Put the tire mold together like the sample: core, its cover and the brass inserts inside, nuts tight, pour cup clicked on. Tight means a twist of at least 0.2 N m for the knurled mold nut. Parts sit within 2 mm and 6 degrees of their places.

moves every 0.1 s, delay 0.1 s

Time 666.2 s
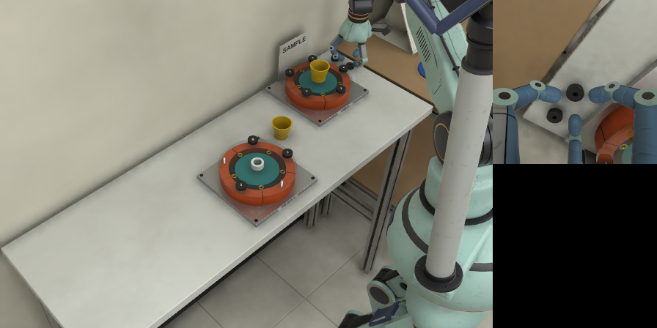C546 R582763614500600500439500420039t500473633i523514632m476514632e593654541

R501507500
R500508500
R500508500
R500507499
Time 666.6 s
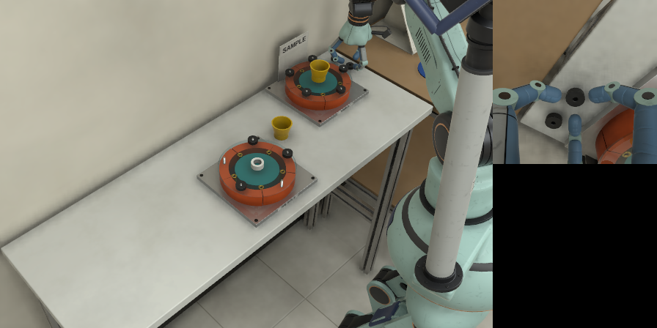C546 R582765614500600500439500420039t500473633i523514632m476514632e593655542

R500506499
R500505500
R500504500
R500503500
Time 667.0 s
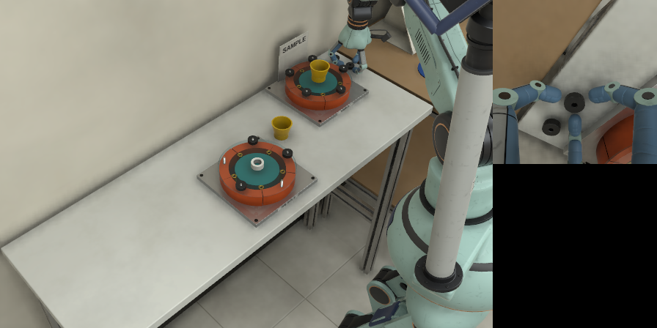C546 R582768614500600500439500420039t500473633i523514632m476514632e593657543

hold
hold
hold
Rt500512500i490494500m510494500
hold
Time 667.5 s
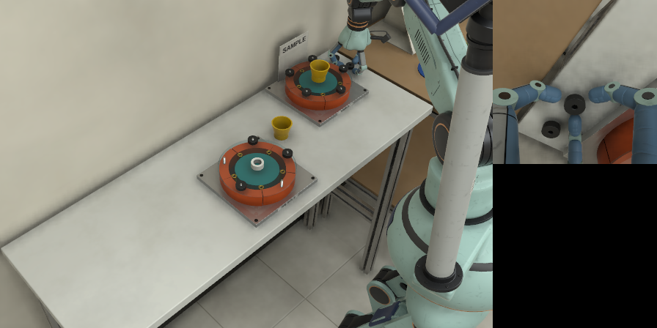C546 R582769614500600500439500420039t500473633i523514632m476514632e593657543

Rt500511500i490494500m510494500
Rt500497499i499499499m501499499
Rt500498497i497498496m503498496
Rt500501496i494497494m506496494
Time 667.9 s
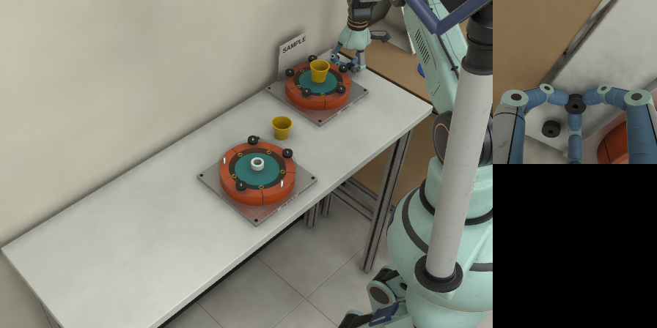C546 R582769614500600500439500420022t500482634i516510634m483510634e593657543

Rt500504498i494498496m506497496
Rt500503499i496498498
hold
hold
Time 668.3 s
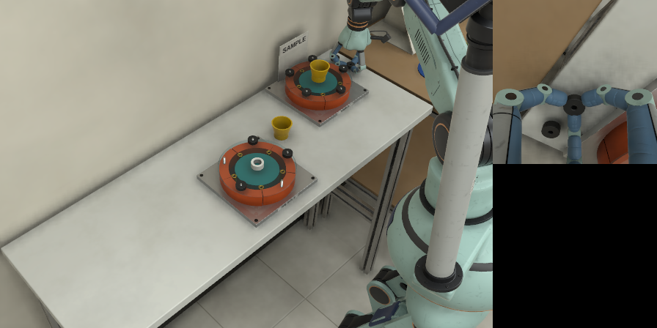C546 R582769614500600500439500420021t500481631i516509631m484509631e593657543

hold
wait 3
R501499500
R501498500m504497498
R500495500
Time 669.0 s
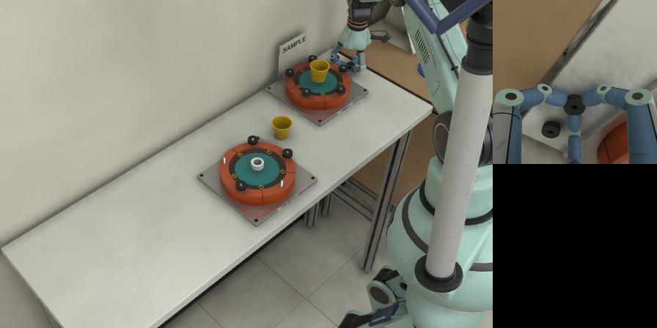C546 R583769614500600500440500420021t500481631i516508631m484509631e593657543

R501492499
R501486497
R501481496m505498497
R500475492500499500500
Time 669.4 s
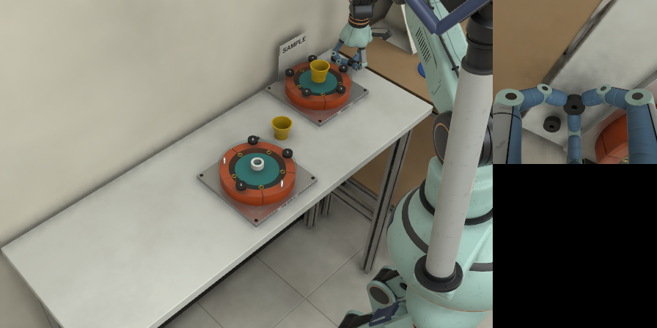C546 R583765614500600500440500420021t500481631i516508631m484508632e594654542

R499472487
R496470480500498500500
R493471475499497500500
R491473470499495500500
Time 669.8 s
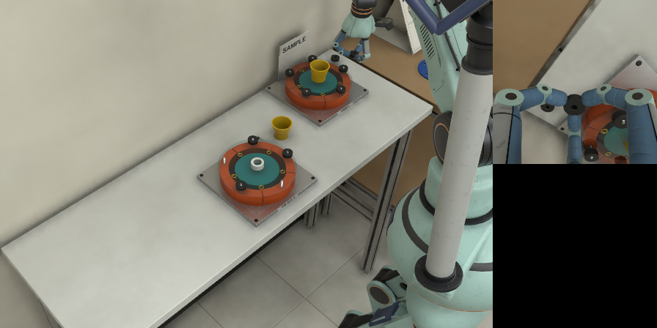C546 R582753608500600501441500419021t500481631i516508631m484509631e594643535

R490476467499494500500
R488481466499493500500i496497498
R486486465500492500500m504497498
R482491464499491500500
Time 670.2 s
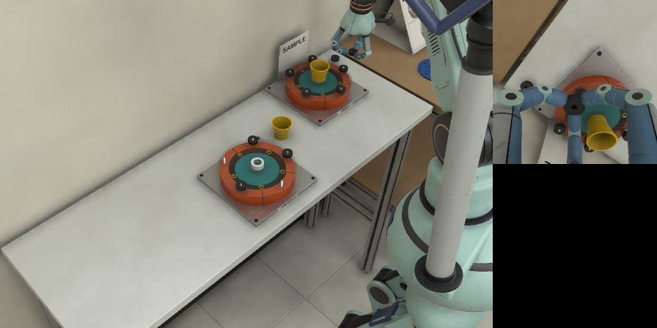C546 R578743594500600500448500415021t500481631i516508631m484509631e592631524

R479493464499490500500
R476496465499489500500m504497497
R475498467499489500500
R473499468499488500500
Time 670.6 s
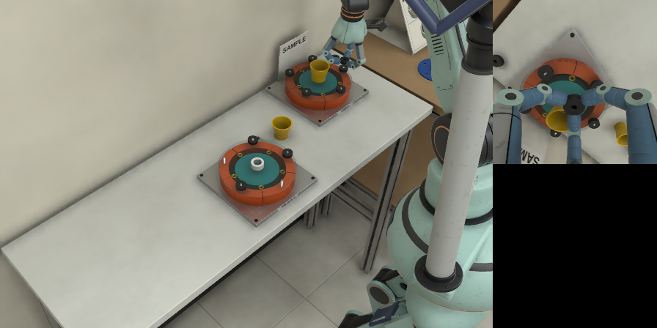C546 R569740579500600500461500408021t500481631i516508631m484508632e589623513

R472499467500487500500
R472501467500487500500
R473503467499488500500
R472502468499487500500
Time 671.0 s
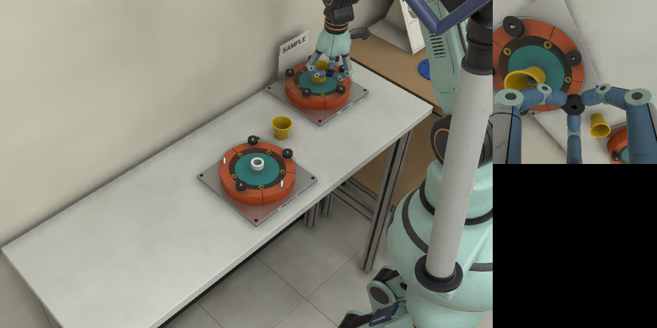C546 R557740564500600501479501402021t500480631i516508631m484508631e585619506

R470501468499486500500
R468501469500486501500
R467502469500486501500
R466502470499486500500
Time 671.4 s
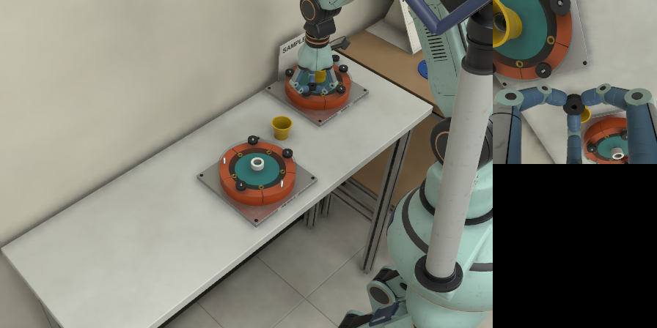C546 R544741550500600500500500400021t500480631i516508631m484508631e580617499

R466503470499486500500
R468503470500486501500
R469504468500486501500
R470504469499486500500
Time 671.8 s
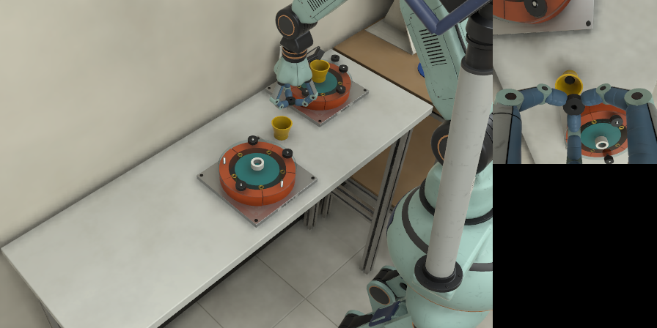C546 R529742537500600500521500402021t500480631i516508631m484508631e574618495

R469504471499486500500
R468503472499485501500
R467503471500485501500
R466504471500485501500
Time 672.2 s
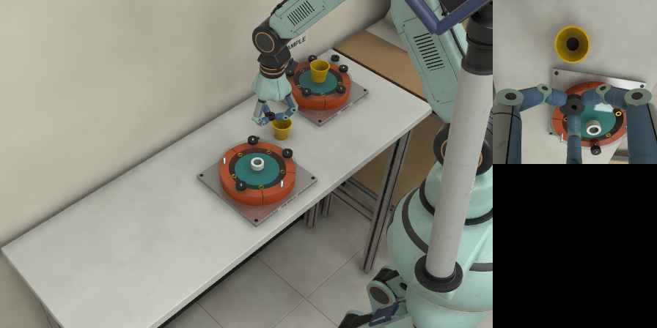C546 R516743524501600500542500409021t500480631i516508631m484508631e568620491

R467505471499485500500
R469506472499486500500
R470506473500487501500
R473507477500489501500
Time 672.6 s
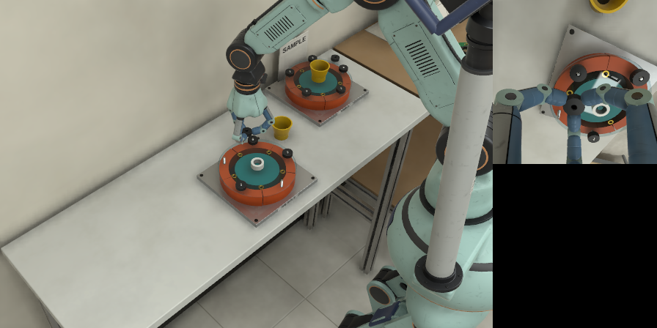C546 R501745512501600500561499421021t500480631i516508631m484508631e560624487

R477507480500491501500
R483507485500494501500i496498497m503497498
R488507489499496500500
R492507494
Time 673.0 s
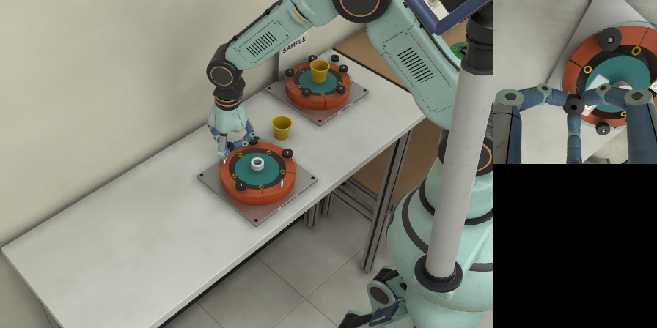C546 R491749503500600500571500430021t500480631i516508631m484508631e553628484

R496507497500499501500
R499505499
R500503500
R500502500
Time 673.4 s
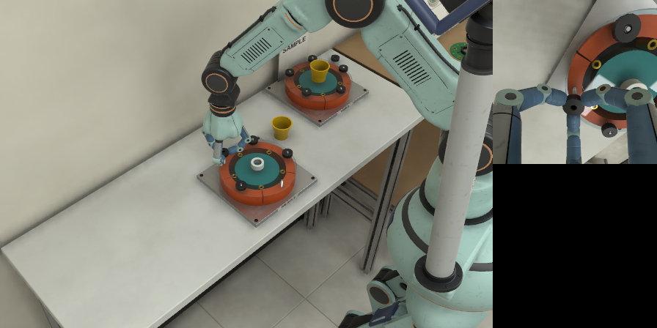C546 R489751501500600500573500431021t500480631i516508631m483507631e551630483

hold
hold
hold
R501501500
hold
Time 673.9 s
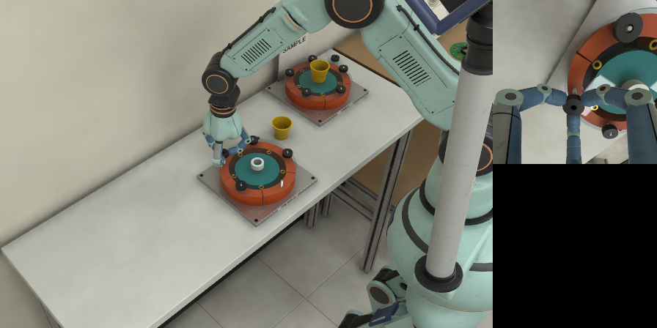C546 R489752501500600500573500431021t500480631i516508631m483507631e551630483

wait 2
R501501501
hold
Rt500503498i497497499
hold
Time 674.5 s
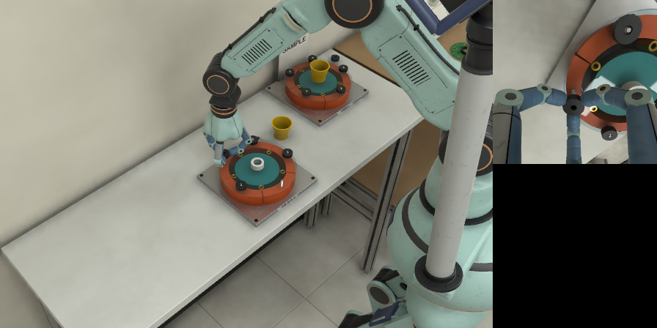C546 R490752501500600500573500431021t500480631i516508631m483507631e551630484

hold
hold
R499501500
R499503501
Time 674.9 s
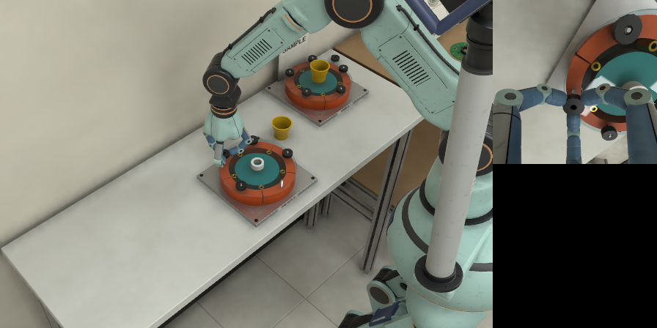C546 R490752501500600500573500431021t500480631i516507631m483507631e551630484

R500503501
R501503501
R501503500
R500504500
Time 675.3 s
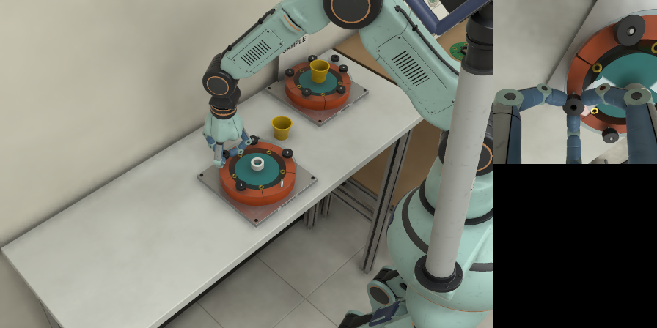C546 R489753502500600500573500431021t500480631i516507631m483507631e550631484

R500504501
R500503501
R500500500
hold
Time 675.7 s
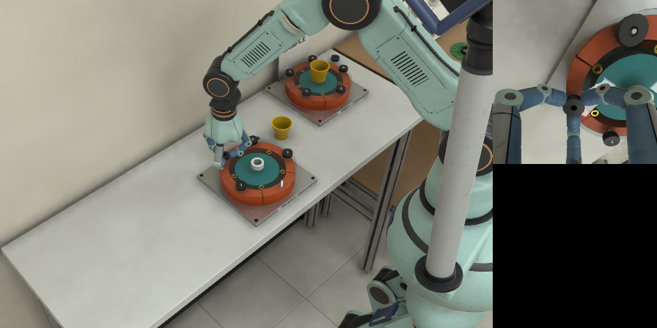C546 R489755502500600500573500431021t500480631i516507631m483508631e550631484

R500499501
hold
hold
hold
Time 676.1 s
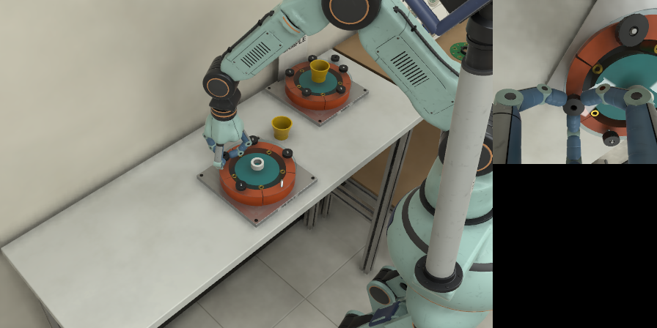C546 R489755502500600500573500431021t500480631i516507632m483508631e550631484

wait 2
R501501500i496497497
hold
R501501501
hold
R501501500
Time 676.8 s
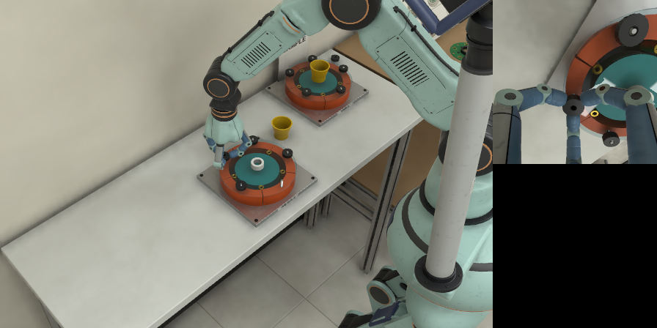C546 R490755502500600500573500431021t500480631i515507631m483507631e550631484

R500501500
hold
R500501501
hold
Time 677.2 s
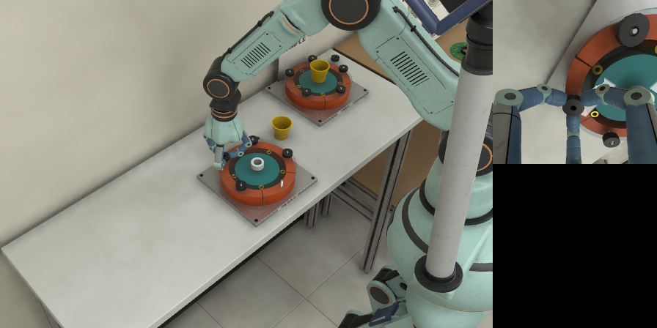C546 R490755502500600500573500431021t500480631i515507631m483507631e550632484

R500501500
hold
hold
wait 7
R500500501500504500500
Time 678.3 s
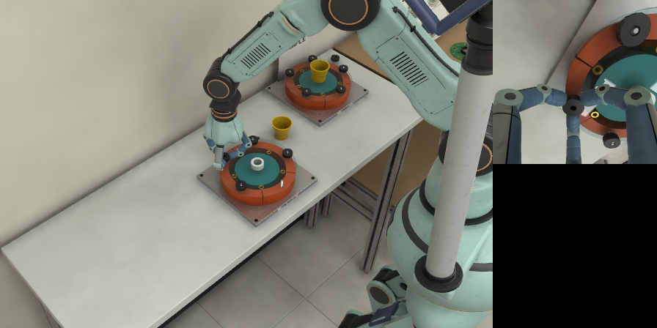C546 R490755502500600500573500431021t500480631i515507631m483507631e549632484

R501500500500514500500
R501501500500526500500
R501501501500540500500i498497498m505498498
R501501501500548500500
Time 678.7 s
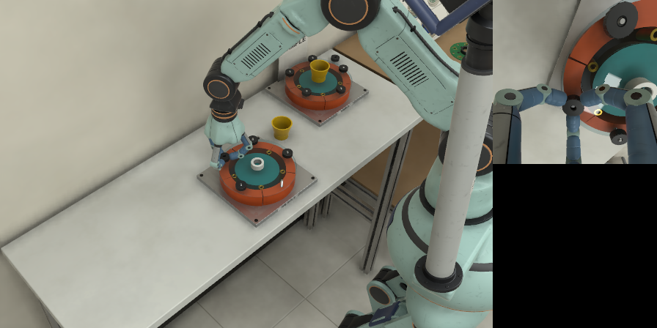C546 R490756501500600500557500418021t500480631i515507631m482507631e549632484

R501500501500552500500
R501500501499553500500
R501500501499553500500
R501500501500552500500i497498498m505496497
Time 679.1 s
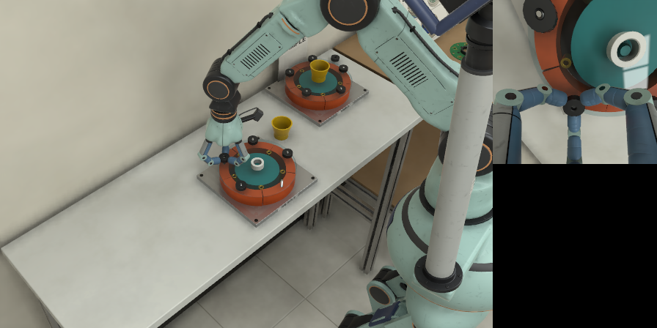C546 R489756501500600500485500401021t500481631i516507631m483509632e549632484

R501500501500553500500
R501500501500553500500
R501500502500553500500
R501500501499552500500m505495497
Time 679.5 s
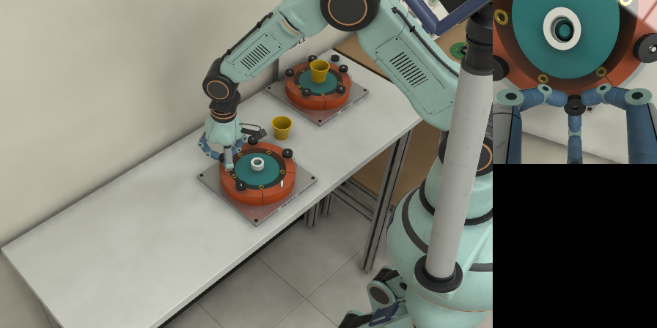C546 R489756501500600500426500433021t500481631i516508631m483510632e549632484

R501501501499552500500
R502501501500553500500t500502499
R502501501500553500500i495498497
R502501500500553500500m503495497
